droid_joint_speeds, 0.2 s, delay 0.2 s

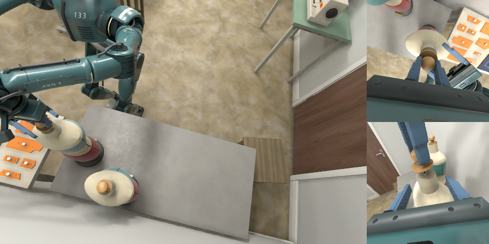R joints 95 7 -91 70 -29 26 121, 532 213 1165, 8 97 -22, 100 -9 0, 80. L joints 126 30 -106 61 115 -108 51, 532 240 1226, 0 0 -100, 36 -93 0, 28. Torso joints 399. Base. Camera 548 641 1835, -37 -4 -93, -46 87 15

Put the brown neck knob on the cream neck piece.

[0.01, -0.09, -0.03, -0.07, 0.00, -0.05, 0.03, 0.64, 0.00, 0.00, 0.00, 0.00, 0.00, 0.00, 0.00, 0.85, 0.000, 0.000, 0.000, 0.00]
